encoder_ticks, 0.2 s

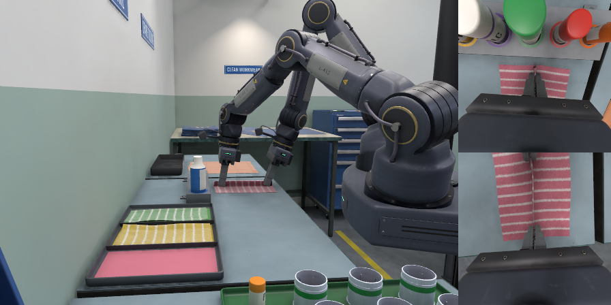R joints -28 42 -38 130 -62 -14 42, 406 -183 16, 33 13 -93, 35 -94 0, 3. L joints -44 78 -18 58 -7 53 62, 545 -133 15, 15 5 -99, 35 -94 0, 2. Torso joints 506. Base. Camera 213 890 291, 29 -94 -16, -96 -29 0
1729,2531,1619,3532,1344,1892,2523,3,1551,2932,1840,2708,1972,2648,2751,2,506,0,0,2048

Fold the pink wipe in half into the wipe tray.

1732,2541,1620,3529,1346,1889,2522,4,1552,2934,1840,2711,1972,2644,2752,0,505,0,0,2048
